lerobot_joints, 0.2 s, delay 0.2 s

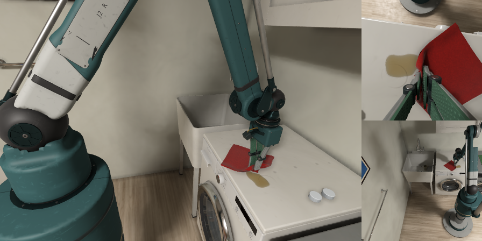R joints 83 39 153 0 89 0, 114 -720 882, 1 -2 -100, 99 12 0, 4. Torso joints 266. Camera -434 -251 1431, 86 -20 -46, -22 -98 1
{"j1.pos": 83.5, "j2.pos": 39.1, "j3.pos": 153.4, "j4.pos": 0.3, "j5.pos": 89.0, "j6.pos": -0.2, "grip.pos": 2, "t1.pos": 266.4}

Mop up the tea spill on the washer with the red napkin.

{"j1.pos": 86.7, "j2.pos": 38.5, "j3.pos": 154.4, "j4.pos": 0.1, "j5.pos": 89.8, "j6.pos": 2.8, "grip.pos": 4, "t1.pos": 266.4}
